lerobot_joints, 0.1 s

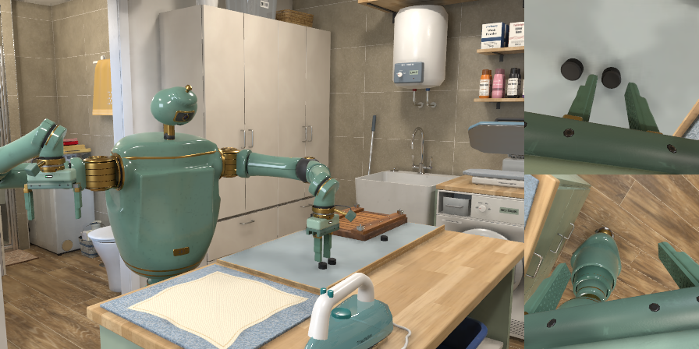R joints 99 102 -59 133 -127 147 -173, 267 -420 212, 0 0 -100, -50 -87 0, 110. L joints 96 38 -90 76 122 -107 86, 585 256 51, -1 0 -100, 24 -97 0, 36. Torso joints 288. Base. Camera 1597 -693 497, -80 58 -14, 58 81 0
{"right_j1.pos": 99.5, "right_j2.pos": 101.9, "right_j3.pos": -59.0, "right_j4.pos": 133.4, "right_j5.pos": -126.7, "right_j6.pos": 146.7, "right_j7.pos": -173.2, "right_grip.pos": 100, "left_j1.pos": 96.2, "left_j2.pos": 38.1, "left_j3.pos": -89.8, "left_j4.pos": 76.3, "left_j5.pos": 122.1, "left_j6.pos": -106.7, "left_j7.pos": 86.3, "left_grip.pos": 33, "t1.pos": 288.2, "forward.pos": 0.0, "left.pos": 0.0, "turn_left.pos": 0.0}

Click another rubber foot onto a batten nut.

{"right_j1.pos": 99.5, "right_j2.pos": 101.9, "right_j3.pos": -59.0, "right_j4.pos": 133.4, "right_j5.pos": -126.7, "right_j6.pos": 146.7, "right_j7.pos": -173.2, "right_grip.pos": 100, "left_j1.pos": 95.2, "left_j2.pos": 38.1, "left_j3.pos": -89.6, "left_j4.pos": 76.1, "left_j5.pos": 120.6, "left_j6.pos": -105.3, "left_j7.pos": 85.5, "left_grip.pos": 33, "t1.pos": 288.2, "forward.pos": 0.0, "left.pos": -0.1, "turn_left.pos": 0.0}
